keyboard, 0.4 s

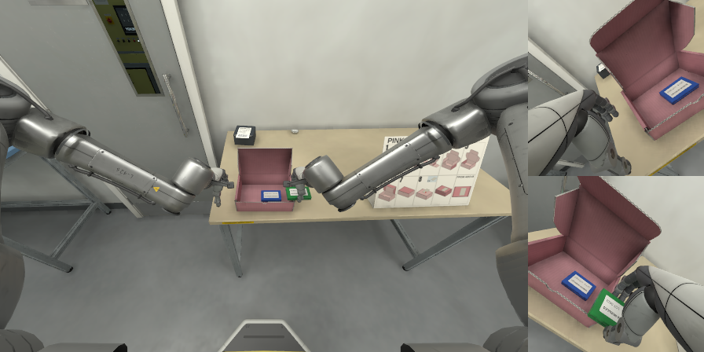R 126 518 430, 0 100 0, -4 0 100, 51, tips 13 16 134, 25 83 135, 6 83 136, -11 84 132. L -158 516 423, 0 100 0, -1 0 -100, 79, tips 11 -4 134, 25 -99 136, 7 -98 135, -12 -99 132. Base. Head 0 45. Camera 638, 0 71 71, 100 0 0

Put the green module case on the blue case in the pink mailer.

R> a83 f6 w15 e2 x15 L> f1 w1
